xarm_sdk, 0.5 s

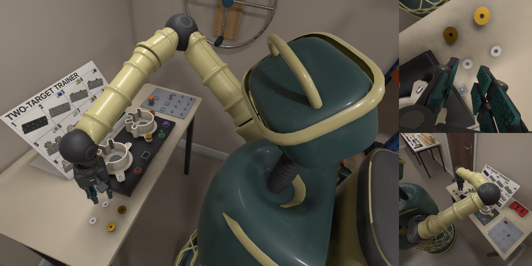R 509 158 80, 0 -1 -100, 53 85 0, 31. Base. Camera 101 324 737, 31 -64 -70, -85 -51 9
arm.set_servo_cartesian([508.8, 157.8, 79.9, -179.7, 0.2, 147.8])
arm.set_gripper_position(238)
base.move(0.0, 0.0, 0.0)

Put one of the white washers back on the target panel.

arm.set_servo_cartesian([507.6, 162.4, 28.9, -180.0, 0.1, 147.8])
base.move(0.1, 0.1, 0.0)
